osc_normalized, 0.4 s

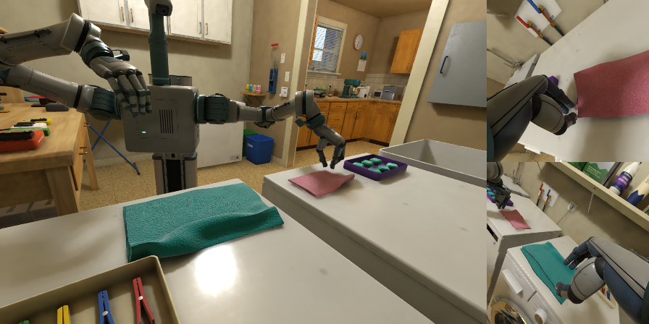R 389 41 203, 8 28 -96, 61 75 27, 36, tips 15 22 122, 21 73 123, 4 73 123, -13 74 120, -28 75 108. L 265 596 32, -4 6 -100, -52 -86 -3, 7, tips 15 -37 121, 21 -60 122, 4 -57 123, -12 -57 120, -28 -58 108. Camera 936 249 284, -93 8 -35, 6 100 5

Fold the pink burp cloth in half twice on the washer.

[0.000, 0.000, 0.000, 0.000, 0.000, 0.000, 0.22, 0.000, 0.000, 0.000, 0.000, 0.000, 0.000, 0.000, 0.000, 0.000, 0.000, 0.000, 0.000, 0.000, 0.000, 0.000, 0.000, 0.001, 0.151, 0.000, 0.000, 0.000, 0.75, 0.000, 0.000, 0.000, 0.000, 0.000, 0.000, 0.000, 0.000, 0.000, 0.000, -0.011, 0.004, -0.002, -0.011, 0.002]
